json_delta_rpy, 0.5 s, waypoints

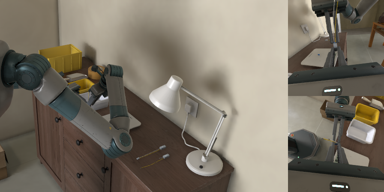R 453 -358 147, 27 47 -84, 87 -50 0, 12. L 467 -335 113, -49 -85 -21, -86 50 0, 12. Camera -1080 -758 1114, 86 8 -50, 14 -99 8

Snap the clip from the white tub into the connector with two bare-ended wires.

{"right": {"position": {"x": 1.7, "y": 2.3, "z": -8.0}, "rotation": {"roll": 0.6, "pitch": -0.4, "yaw": 0.0}, "grip": 0.00}, "left": {"position": {"x": 0.3, "y": 0.2, "z": 0.8}, "rotation": {"roll": -0.3, "pitch": 0.1, "yaw": 0.0}, "grip": 0.00}}
